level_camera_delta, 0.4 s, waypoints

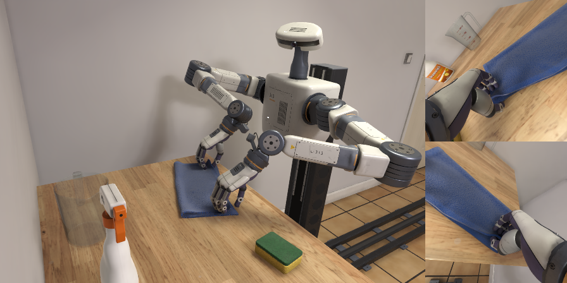R 16 503 1008, 1 100 0, -97 1 -24, 16, tips 16 40 121, 21 71 125, 4 70 124, -13 70 121, -28 72 109. L 69 502 758, 1 100 1, 97 -1 24, 38, tips 15 -23 124, 21 -76 125, 4 -76 125, -12 -71 121, -27 -73 109. Camera 521, 2 38 93, 100 -4 0

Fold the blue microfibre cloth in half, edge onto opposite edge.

R502498500503500487503t499495502i500498500m500499500r500496500l500497500 L502500500503500487494t500500500i500507501m500505500r499500501l499499500
